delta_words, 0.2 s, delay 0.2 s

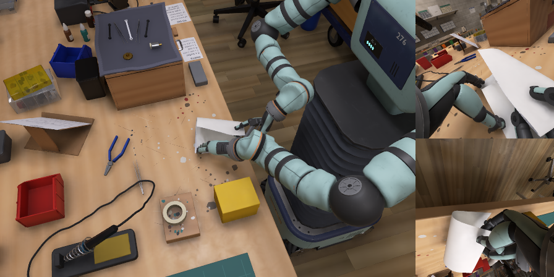R 82 795 574, -95 28 17, 8 71 -70, 1, tips 12 35 104, 18 45 105, 3 52 105. L 17 839 530, -4 91 41, 100 6 -4, 81, tips 13 6 103, 18 -89 104, 4 -90 105. Camera 1602, -1 83 56, 100 1 0

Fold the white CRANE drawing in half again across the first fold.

R right 1 down 27 near 17 tipaway 16 ccw 2 tipright 4 close 1t502503499i500497499m500500500 L right 1 down 3 tipaway 0 close 1t498499500i500500500m499503501
